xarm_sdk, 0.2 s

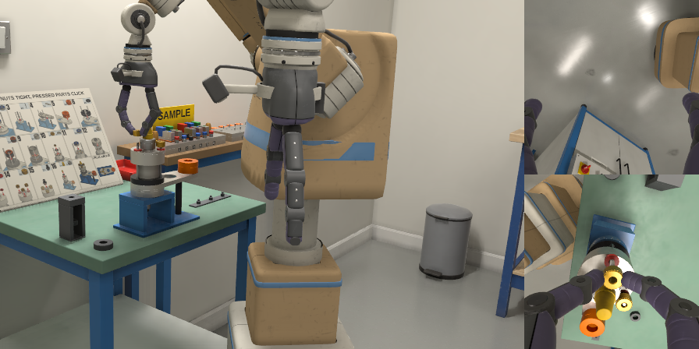R 344 -117 235, 0 0 -100, 85 -53 0, 13, tips 0 -14 146, 0 16 146. L 146 617 285, 0 0 -100, 0 -100 0, 126, tips 0 75 146, 0 -74 147. Base. Camera 257 1225 473, -14 -96 -24, -99 13 5
right.set_servo_cartesian([344.0, -116.8, 235.1, -179.9, 0.2, 58.2])
right.set_gripper_position(89)
right.move_thumb(0.0, -14.0, 145.7)
right.move_index(0.0, 15.8, 145.9)
left.set_servo_cartesian([146.2, 616.5, 285.2, 179.9, 0.1, 0.0])
left.set_gripper_position(850)
left.move_thumb(0.0, 74.6, 146.0)
left.move_index(0.0, -74.1, 146.5)
base.move(0.0, 0.0, 0.0)

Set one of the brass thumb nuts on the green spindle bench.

right.set_servo_cartesian([348.4, -119.7, 249.3, -179.7, -0.1, 54.2])
right.set_gripper_position(0)
right.move_thumb(0.0, -4.1, 141.5)
right.move_index(0.0, 1.9, 140.6)
left.set_servo_cartesian([146.1, 616.6, 285.2, 179.9, 0.2, 0.0])
base.move(-0.1, -0.1, 0.0)
